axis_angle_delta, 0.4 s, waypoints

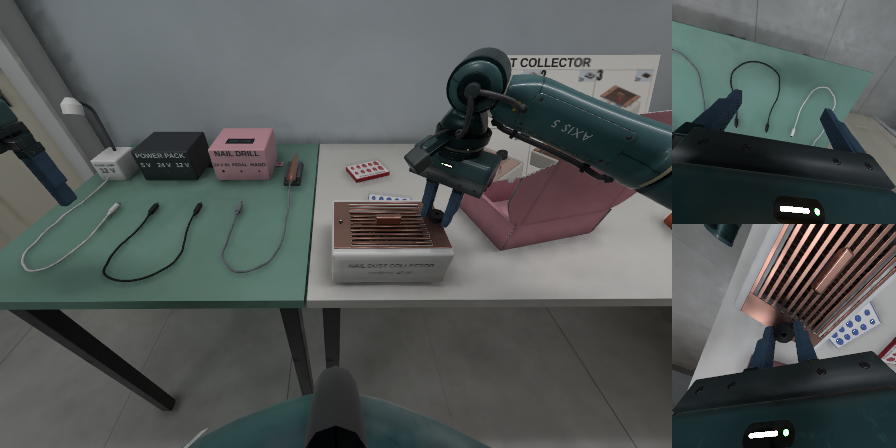R 468 -173 97, 1 -1 -100, 66 75 0, 26. L 415 433 175, 0 0 -100, 0 100 0, 110. Base. Head 0 42. Camera 113 0 395, 74 0 -67, 0 -100 0

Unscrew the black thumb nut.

right position: 0.0 0.0 0.0; rotation: 0.00 0.02 1.00 52.6; gripper: 2.3
left position: 0.0 0.0 0.0
base: 0.0 0.0 0.0
head: 0.1 0.0
